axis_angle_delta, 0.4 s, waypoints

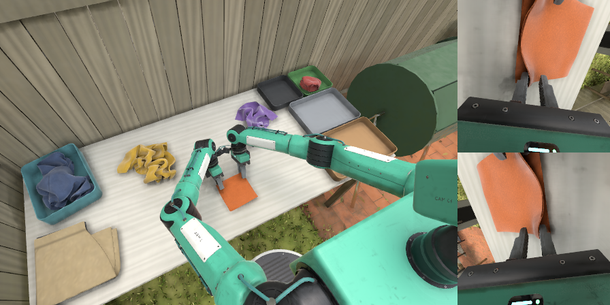R 584 9 27, -53 9 -84, 85 0 -53, 20. L 577 129 29, -52 -9 -85, -85 0 53, 20. Base. Camera 144 320 1067, 47 -25 -85, -44 -90 2

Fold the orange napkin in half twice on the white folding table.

right position: 1.3 0.0 0.7; rotation: -0.04 -1.00 0.03 2.1
left position: 1.2 0.0 0.6; rotation: -0.10 -1.00 0.00 1.6
base: 0.0 0.0 0.0
